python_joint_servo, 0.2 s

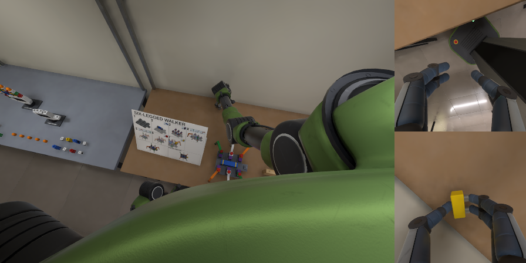R joints 11 23 47 -37 -50 -111, 592 -362 56, -2 5 -100, -48 87 5, 26, tips 0 -21 145, 12 22 147, -12 22 146. L joints -43 -40 117 39 -86 74, 106 104 116, 0 1 -100, -81 -59 -1, 40, tips 0 29 146, 12 -28 147, -12 -28 147. Torso joints 845. Base. Camera 87 -18 1006, 36 -12 -93, -32 -95 0
right.servo_j([0.185, 0.401, 0.821, -0.640, -0.881, -1.929])
right.gripper.move(0.026)
right.move_thumb(0.000, -0.021, 0.145)
right.move_index(0.012, 0.022, 0.147)
right.move_middle(-0.012, 0.022, 0.146)
left.servo_j([-0.759, -0.701, 2.037, 0.678, -1.505, 1.285])
left.gripper.move(0.040)
left.move_thumb(0.000, 0.029, 0.146)
left.move_index(0.012, -0.028, 0.147)
left.move_middle(-0.012, -0.028, 0.147)
torso.move(0.845)
base.move(0.000, 0.000, 0.000)

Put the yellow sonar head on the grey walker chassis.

right.servo_j([0.207, 0.355, 0.981, -0.569, -1.075, -1.837])
right.gripper.move(0.012)
right.move_thumb(0.000, -0.011, 0.142)
right.move_index(0.012, 0.013, 0.144)
right.move_middle(-0.012, 0.014, 0.144)
left.move_thumb(0.000, 0.030, 0.146)
